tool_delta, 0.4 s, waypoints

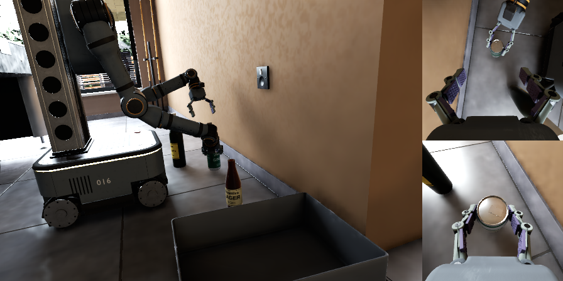R -26 393 1218, 2 62 78, 100 0 -3, 64. L -57 217 1315, 23 87 -44, -89 0 -46, 106. Camera 508, -2 26 96, 100 9 0

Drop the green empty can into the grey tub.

R517500486500501500497 L500500500
